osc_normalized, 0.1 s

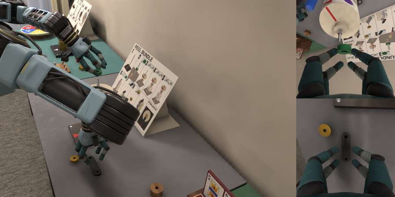R 291 -199 55, 0 0 -100, 97 -23 0, 32, tips 19 -24 131, 19 24 131, -19 24 131, -19 -24 131. L 449 -32 305, 50 -46 -73, 68 74 0, 29, tips 18 19 131, 19 -26 131, -19 -13 129, -19 13 129. Base. Camera -70 -842 768, 59 61 -53, 74 -67 5

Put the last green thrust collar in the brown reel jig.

[0.000, 0.000, 0.000, 0.000, 0.000, 0.000, 0.43, 0.000, 0.000, 0.000, 0.000, 0.000, 0.000, 0.000, 0.000, 0.000, 0.000, 0.000, 0.000, -0.005, -0.009, -0.004, 0.000, 0.000, 0.000, 0.75, 0.000, 0.000, 0.000, 0.000, 0.008, -0.001, 0.000, 0.000, 0.000, 0.000, -0.007, 0.002, 0.000, 0.000, 0.000]
